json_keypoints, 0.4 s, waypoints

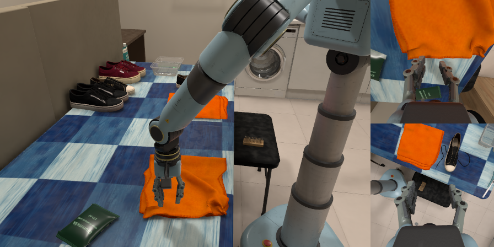R 620 -190 1118, 18 39 -90, 94 -35 3, 75. L 98 647 815, -3 0 -100, -61 -79 2, 34. Camera -406 968 1391, 70 -52 -49, -59 -81 1
{"right": {"points": [598.6, -237.8, 1226.7, 575.2, -174.1, 1116.9, 664.0, -206.9, 1119.8]}, "left": {"points": [101.7, 647.1, 934.6, 81.1, 625.8, 815.2, 114.1, 668.6, 814.1]}}

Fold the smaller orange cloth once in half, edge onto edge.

{"left": {"points": [139.6, 715.0, 927.0, 115.7, 701.2, 807.2, 162.9, 727.5, 806.9]}}
